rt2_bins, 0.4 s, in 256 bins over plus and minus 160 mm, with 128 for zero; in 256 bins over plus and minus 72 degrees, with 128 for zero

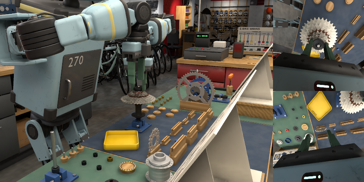R 440 -159 263, 0 0 -100, 0 100 0, 56. L 353 28 181, 0 0 -100, 98 18 0, 37. Camera 833 -931 451, -44 86 -26, 89 45 0

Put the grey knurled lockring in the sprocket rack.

0 128 128 128 128 128 128 126 127 128 128 128 128 210 254
